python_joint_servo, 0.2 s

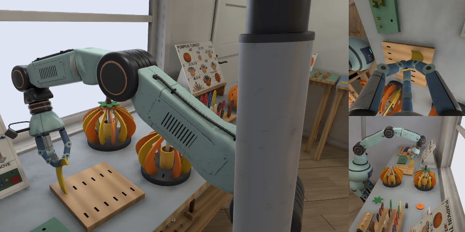R joints -8 47 53 5 96 43, 528 103 124, -42 4 -91, 73 -57 -37, 1, tips 0 -7 146, 6 2 145, -10 6 147. Torso joints 260. Base. Camera -90 413 564, 53 -75 -40, -80 -60 8
arm.servo_j([-0.144, 0.818, 0.924, 0.081, 1.676, 0.757])
arm.gripper.move(0.001)
arm.move_thumb(0.000, -0.007, 0.146)
arm.move_index(0.006, 0.002, 0.145)
arm.move_middle(-0.010, 0.006, 0.147)
torso.move(0.260)
base.move(0.000, 0.000, 0.000)

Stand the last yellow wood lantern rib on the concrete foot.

arm.servo_j([-0.142, 0.802, 0.910, 0.081, 1.705, 0.757])
arm.gripper.move(0.003)
arm.move_thumb(0.000, 0.005, 0.138)
arm.move_index(-0.010, -0.006, 0.134)
arm.move_middle(0.010, -0.006, 0.134)
